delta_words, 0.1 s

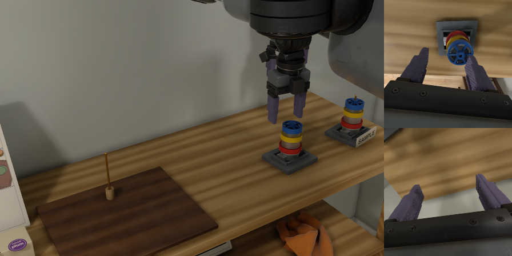R 268 559 1357, 0 100 0, -91 0 -41, 94. L 231 586 1131, 0 100 1, 92 0 40, 66. Base. Camera 1549, -1 48 88, 100 1 0

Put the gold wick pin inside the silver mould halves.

R left 1 L left 49 up 8 near 18 tipaway 0 close 40 B500500500
